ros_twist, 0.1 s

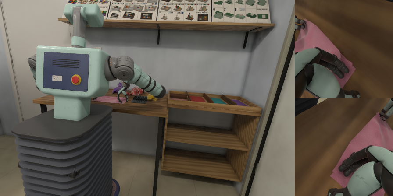R 401 -140 821, 0 -34 -94, 3 94 -34, 35, tips 12 16 104, 18 63 105, 3 63 105. L 408 137 822, 27 32 -91, 2 94 34, 35, tips 13 -16 105, 18 -63 105, 3 -63 105. Base. Camera -650 -471 1158, 95 13 -27, 15 -99 6

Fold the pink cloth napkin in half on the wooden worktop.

right_twist: {linear: {x: 0.000, y: 0.000, z: 0.000}, angular: {x: 0.00, y: 0.00, z: 0.00}}
right_gripper: {position: 0.035}
right_thumb: {thumb_x: 0.000, thumb_y: 0.000, thumb_z: 0.000}
right_index: {index_x: 0.000, index_y: 0.000, index_z: 0.000}
right_middle: {middle_x: 0.000, middle_y: 0.000, middle_z: 0.000}
left_twist: {linear: {x: 0.000, y: 0.000, z: 0.000}, angular: {x: 0.00, y: 0.00, z: 0.00}}
left_gripper: {position: 0.035}
left_thumb: {thumb_x: 0.000, thumb_y: 0.000, thumb_z: 0.000}
left_index: {index_x: 0.000, index_y: 0.000, index_z: 0.000}
left_middle: {middle_x: 0.000, middle_y: 0.000, middle_z: 0.000}
cmd_vel: {linear: {x: 0.000, y: 0.000}, angular: {z: 0.00}}
